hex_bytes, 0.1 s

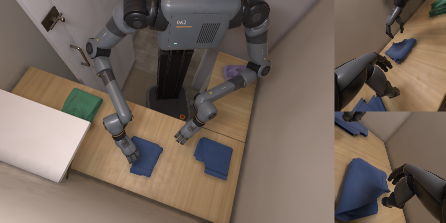R -111 986 111, -1 97 -23, 62 -17 -77, 51, tips 17 13 124, 27 81 125, 6 81 125, -16 81 121. L 163 963 216, -5 100 0, 68 3 73, 62, tips 17 -8 124, 27 -86 125, 6 -86 125, -16 -86 121. Base. Camera 1887, 8 94 33, 100 -8 0

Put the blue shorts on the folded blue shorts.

83E7C57E981181E89C6C480080080080080080080080080080080080082E76882D8178027C5566800800800800800800800800800800800800800800800
